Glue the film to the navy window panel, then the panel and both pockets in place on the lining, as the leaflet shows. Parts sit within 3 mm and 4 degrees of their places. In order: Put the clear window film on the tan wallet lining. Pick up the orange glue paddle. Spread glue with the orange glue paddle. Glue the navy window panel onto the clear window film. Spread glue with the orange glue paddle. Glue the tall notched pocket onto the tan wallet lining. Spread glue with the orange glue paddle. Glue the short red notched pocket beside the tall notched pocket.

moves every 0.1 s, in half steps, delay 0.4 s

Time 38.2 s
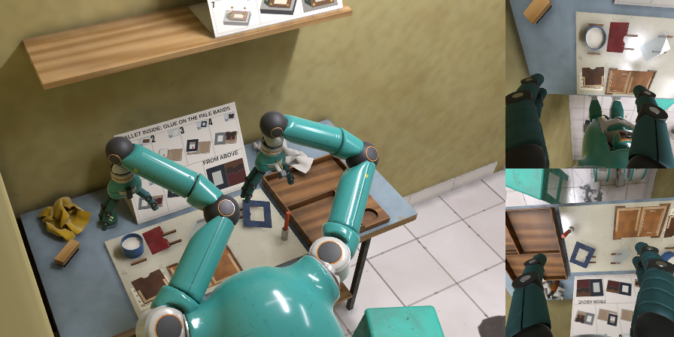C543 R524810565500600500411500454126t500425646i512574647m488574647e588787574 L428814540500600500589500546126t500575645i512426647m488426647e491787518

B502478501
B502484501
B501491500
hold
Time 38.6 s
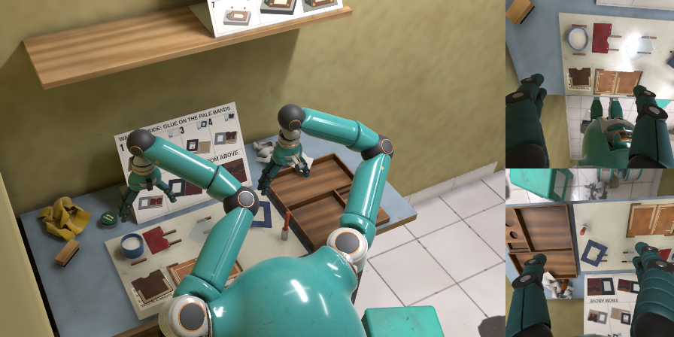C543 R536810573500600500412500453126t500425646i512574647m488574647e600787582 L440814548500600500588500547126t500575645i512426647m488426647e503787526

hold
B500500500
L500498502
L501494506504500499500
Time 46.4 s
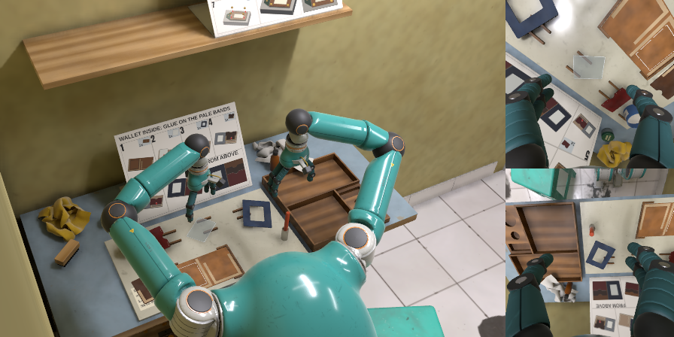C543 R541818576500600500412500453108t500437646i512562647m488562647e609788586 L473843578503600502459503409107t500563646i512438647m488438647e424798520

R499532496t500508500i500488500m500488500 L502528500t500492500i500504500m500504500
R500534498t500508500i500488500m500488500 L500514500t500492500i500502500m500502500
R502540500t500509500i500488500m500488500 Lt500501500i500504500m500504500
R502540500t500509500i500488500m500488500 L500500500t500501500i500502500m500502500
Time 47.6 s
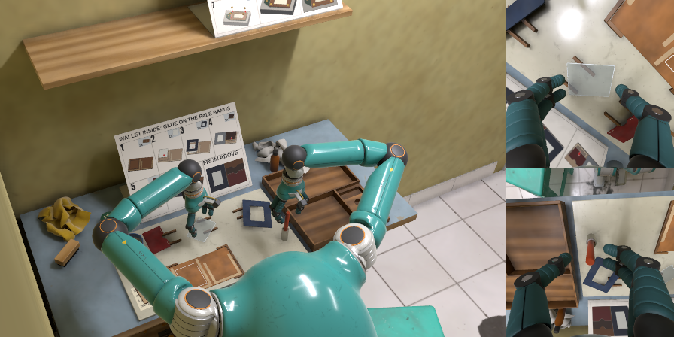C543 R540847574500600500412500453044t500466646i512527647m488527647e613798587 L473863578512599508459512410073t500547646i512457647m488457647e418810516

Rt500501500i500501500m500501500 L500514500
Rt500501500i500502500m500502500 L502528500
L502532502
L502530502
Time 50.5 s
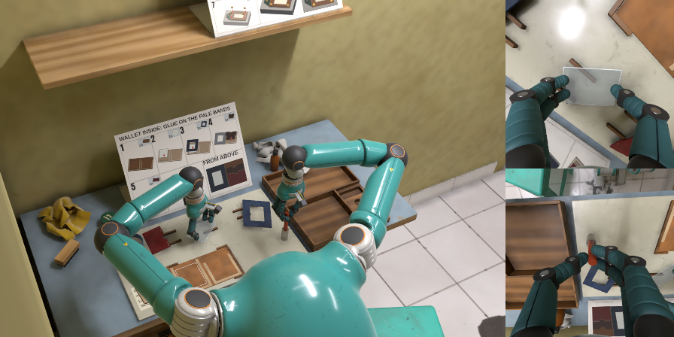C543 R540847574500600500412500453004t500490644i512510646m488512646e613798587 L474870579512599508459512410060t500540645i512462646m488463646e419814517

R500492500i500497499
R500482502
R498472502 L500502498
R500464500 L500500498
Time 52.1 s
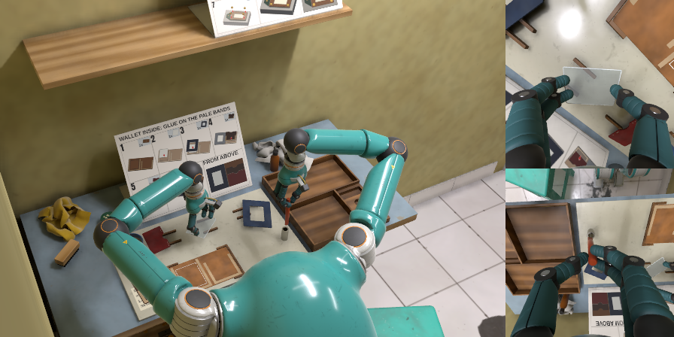C543 R540832574500600500412500453002t500490644i512509645m488511646e612792586 L473864578512599508460512409056t500539645i512463646m488468646e419810517

L488496409493448505500m500498500
L489506403491444505500m500499500
L489514401491442505500e470486453
L488522407493446505500i500503499e474488455
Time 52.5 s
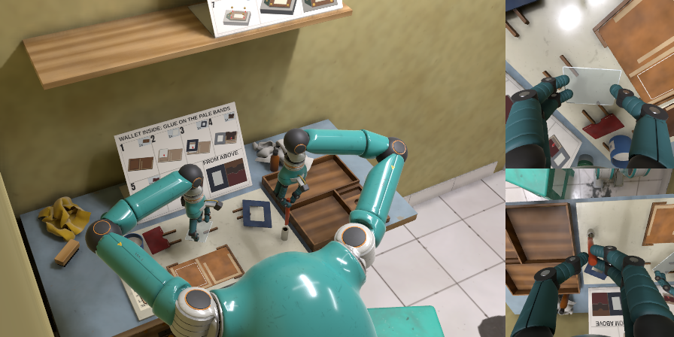C543 R540832574500600500412500453002t500490644i512509645m488511646e612792586 L472860569509599506478508403057t500539645i512463647m488467646e415807512

L490528425495454505500t500498500
L493532444496466502500
L496532466496478502500
L498522482498486502500i500504499
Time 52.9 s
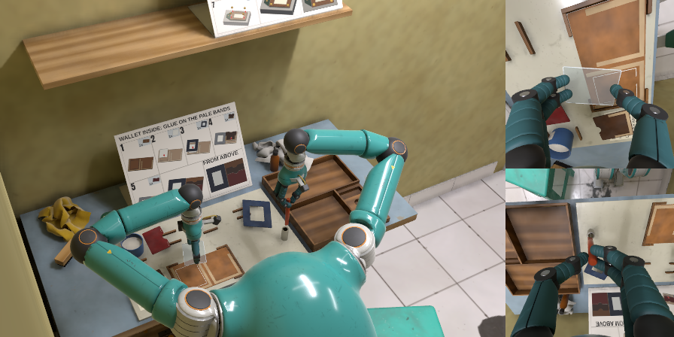C543 R540832574500600500412500453002t500490644i512509645m488511646e612792586 L470861546503600503523503403057t500539645i512463647m488466646e408804502

Lm500501500
Lt500497500
Li500504500
hold
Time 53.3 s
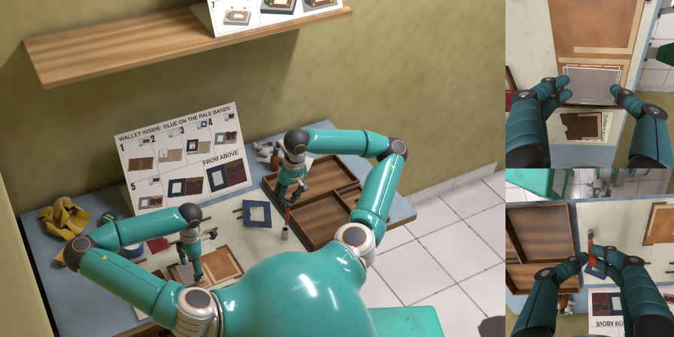C543 R540832574500600500412500453002t500490644i512509645m488511646e612792586 L468867535500600501544501410057t500539645i512463646m488466646e405805496

L500504500498500502500
L502508500497498504500
L502510500497498506500
L500510500
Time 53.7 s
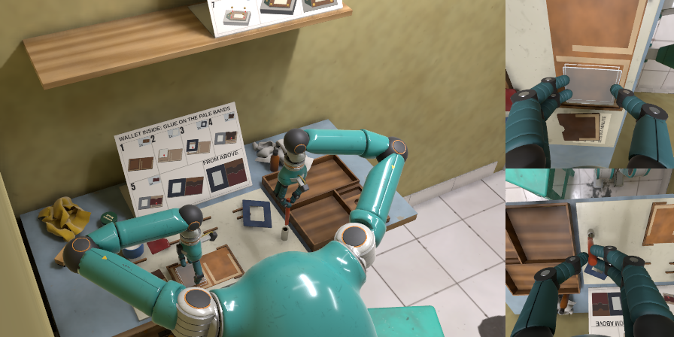C543 R540832574500600500412500453002t500490644i512509645m488511646e612792586 L468868535499600501546501411057t500539645i512463646m488466646e405805496

L500508500
L500506500
hold
hold
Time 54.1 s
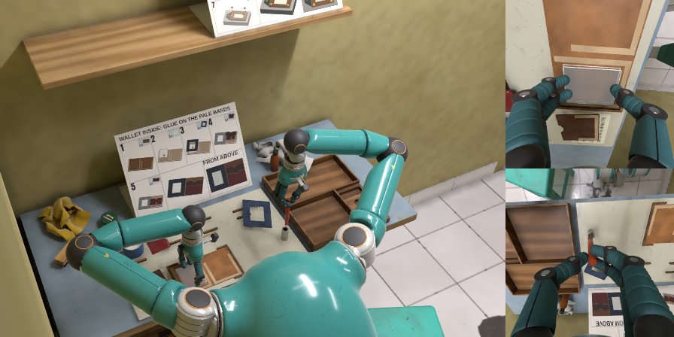C543 R540832574500600500412500453002t500490644i512509645m488511646e612792586 L469870535496600499547501412057t500539645i512463647m488466646e406806498

hold
Lt500499500i500502500m500499501
Lt500501500i500499500m500495501
Lt500504500i500495500m500492501
Lt500505500i500494500m500491500
Li500494500m500493500
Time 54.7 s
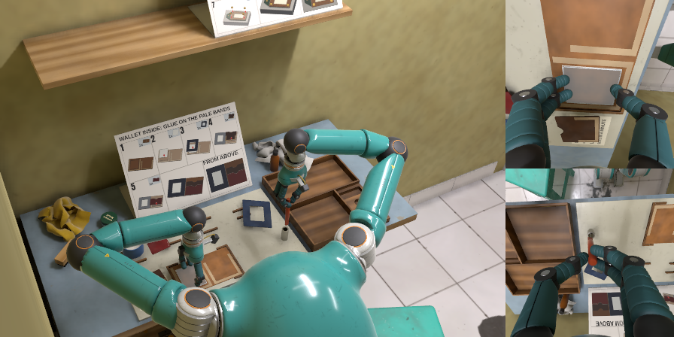C543 R540832574500600500412500453002t500490644i512509645m488511646e612792586 L469871535496600499547501412057t500539645i512463647m488466646e406807499

Li500497500
hold
hold
hold
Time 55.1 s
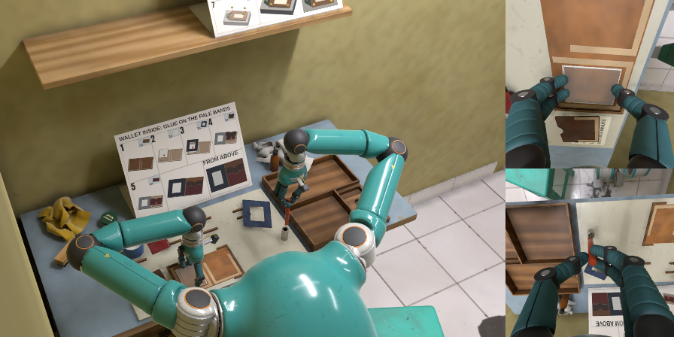C543 R540832574500600500412500453002t500490644i512509645m488511646e612792586 L469871535496600499547501412065t500542646i512460647m488460647e406807499

hold
L500496500
L500490500
L500482500
L500472500
L502462500
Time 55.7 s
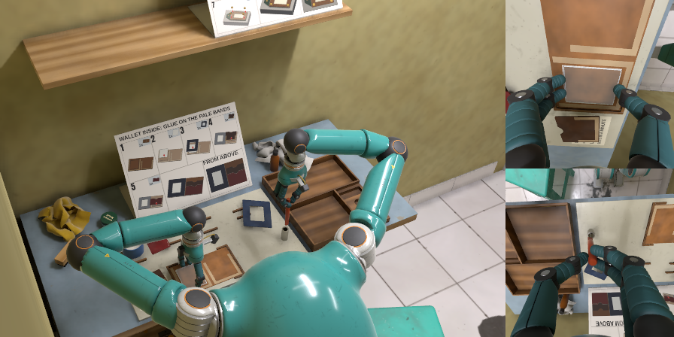C543 R540832574500600500412500453002t500490644i512509645m488511646e612792586 L469871535496600499547501412070t500544646i512457647m488457647e406807499

L502454500
L500462502
L500482502
L500496500
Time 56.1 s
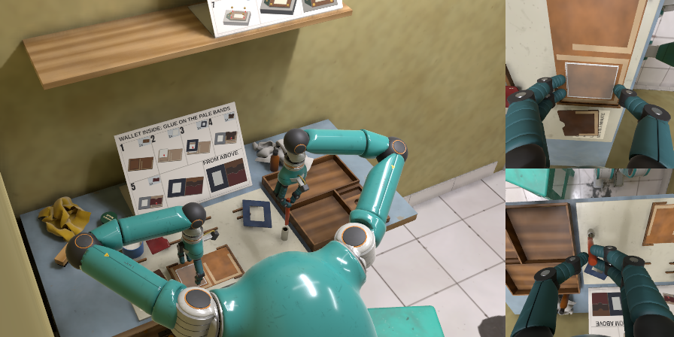C543 R540832574500600500412500453002t500490644i512509645m488511646e612792586 L468866535496600500547502412070t500544645i512457647m488457647e406805498

hold
hold
B497498500
B488491499
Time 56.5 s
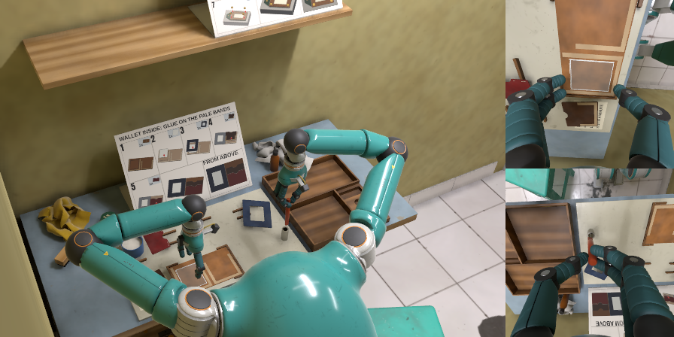C543 R540832574500600500412500453002t500490644i512509645m488511646e612792586 L469860535496600499547501412070t500544645i512457647m488457647e406801498

B478483497
B473479496
B475480497
B484487498
hold
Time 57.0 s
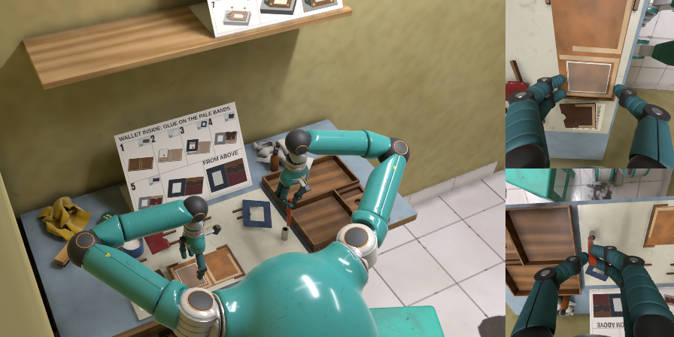C543 R543832573501600500412500453002t500490644i512509645m488511646e614792585 L472860533496600499547501412070t500544645i512457647m488456647e409801497

hold
hold
hold
hold
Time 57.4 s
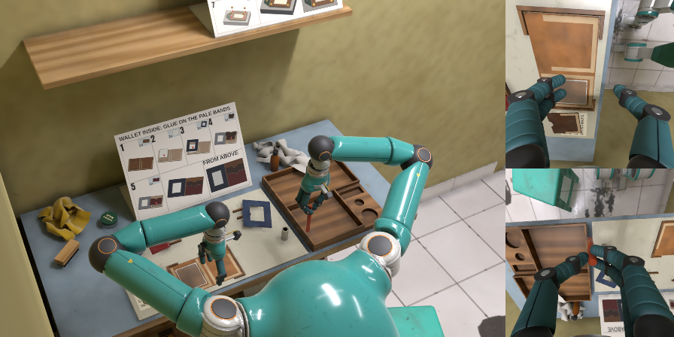C543 R557832567500600500411500454002t500490644i512509645m488511646e627792579 L485859529495600500546502411070t500544645i512457647m488457647e421801493

hold
hold
R484500498 L493488493500502500500t500503500i500497500m500497500
R465502496500498502500 L488474485500504500500t500512500i500488500m500489500
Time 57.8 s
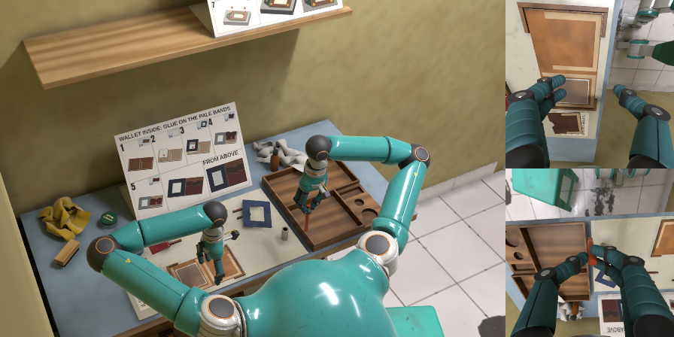C543 R555832568500600500411500454002t500490644i512509645m488511646e627792579 L483860529496600499546501411070t500544645i512457647m488457647e420801493

R443502493501496504500 L481458476500506500500t500520500i500482500m500482500
R422502492503494506500 L474442469500510498500t500517500
R402502489503492508500 L469422462500516498500
R383504487503490510500e396500522 L464408456498522498500
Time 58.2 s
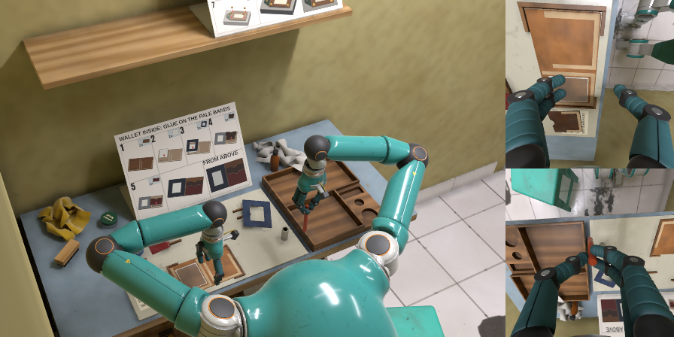C543 R554832568500600500411500454002t500490644i512509645m488511646e625792580 L483859529496600499546501411071t500545646i512457647m488456647e420800492

R375506488506488511500 L462402453498524498500
R373504488506486513500t500505498i500496498m500494498 L459404451498524498500t500499500
R375504488506484515500t500506498m500493498 L457406449498526498500
R377504488506484515500t500507497 L455410449500526498500
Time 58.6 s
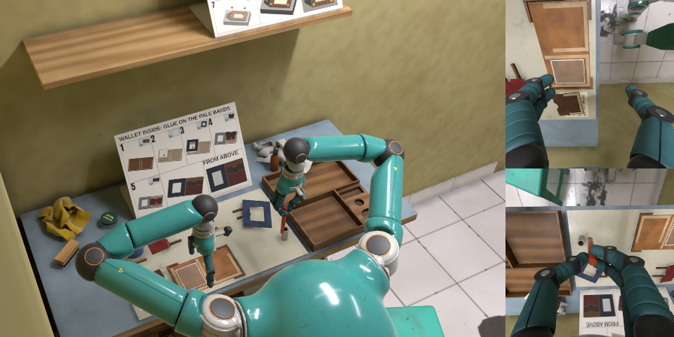C543 R534833565495600501414496449002t500490644i512509645m488511646e609793585 L477843521497600500536501407107t500564646i512439647m488439647e417794481

R377504488508484515500e409498484 L459426451500522498500
R375502488508484515500m500493497 L464444456498518498500e501490443
R375502488508484515500t500506498 L471462465498514498500
R375504488510484517500 L481478476500508500500
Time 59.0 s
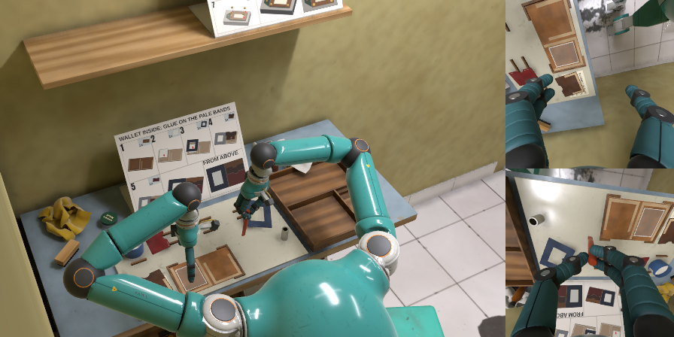C543 R510834563487599503419492441002t500491644i512508645m488511646e585794586 L469825511498600500520500402107t500563646i512439647m488438647e415787465

R375504488510486515500 L488492487
R375502488508486513500
R374502490508488513500 L500500500498500500500
R376502492510490513500t500505498i500497500m500494498e419500434
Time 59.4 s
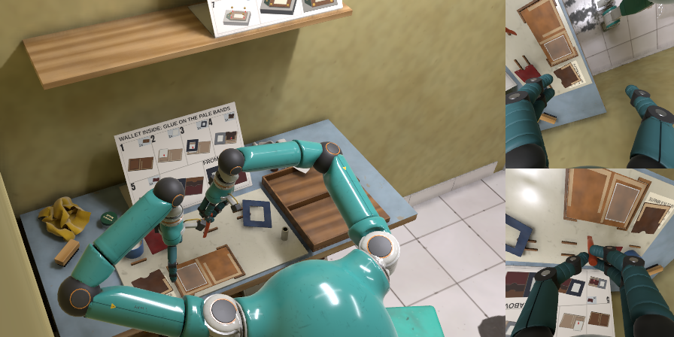C543 R479835559475597507429487430001t500491644i512508645m488510646e564794581 L461811501500600500505500400107t500563646i512439647m488438647e415785451

R392502492507490511500
R412500493505492507500i500498500
R437500496505496505500t500504498
R457498497i500499499m500495498
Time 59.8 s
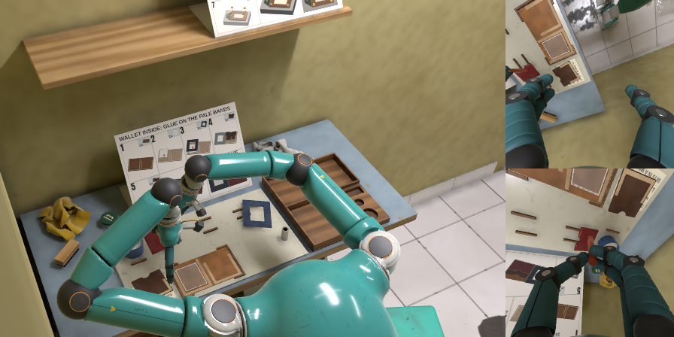C543 R451835556466594509438485423001t500491645i512508645m488510646e545796570 L460810500500600500504500400107t500563646i512439647m488438647e415785450

R478498501t500502499i500500499m500496498
Rt500501500i500501500m500497499
R500500502500500502500
R500500502t500503499i500499500m500496498
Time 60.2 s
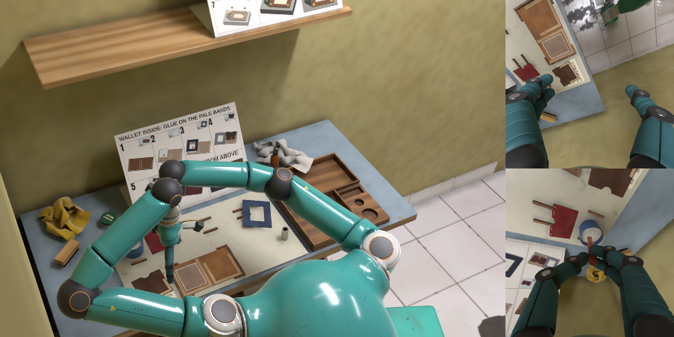C543 R435836554463592511442485420001t500491645i512508646m488511646e530796555 L460810500500600500504500400107t500563646i512439647m488438647e415785450

hold
hold
Rm500496499
R498498500
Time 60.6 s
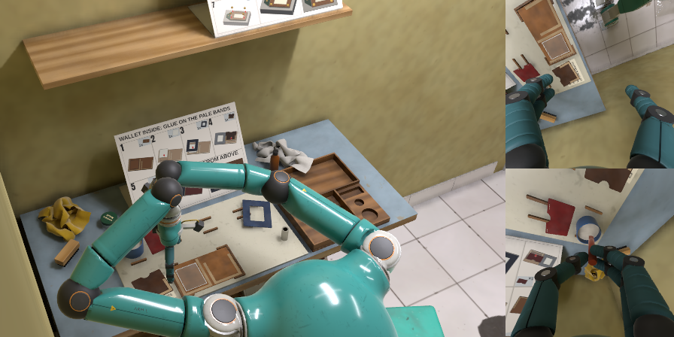C543 R432836554461592511442485420003t500490645i512509645m488511646e528796552 L460810500500600500504500400107t500563646i512439647m488438647e415785450

hold
hold
hold
R501510504t500502499
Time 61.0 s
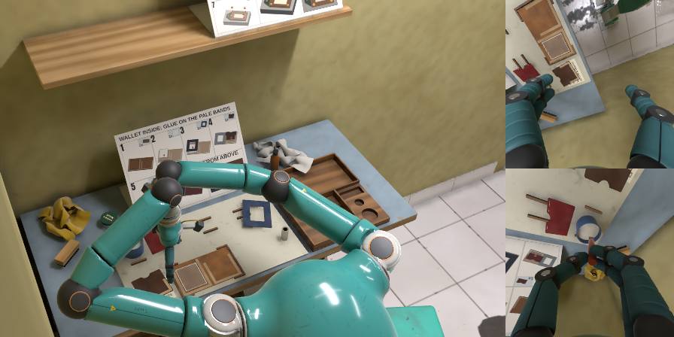C543 R432836554461591511442485420002t500490645i512508645m488511646e528797552 L460810500500600500504500400107t500563646i512439647m488438647e415785450

R501522506i500500501
R501528506
R500526502
R500522500
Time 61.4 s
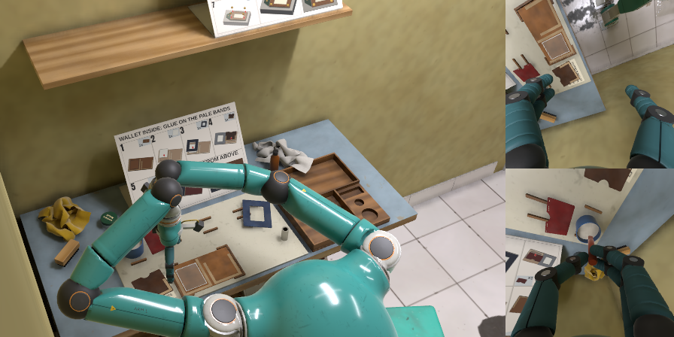C543 R432835554461591511442485420002t500490645i512508645m488511646e528796552 L460810500500600500504500400107t500563646i512439647m488438647e415785450

R500516500i500500499m500497499
R500510500
R500506500
R500504500
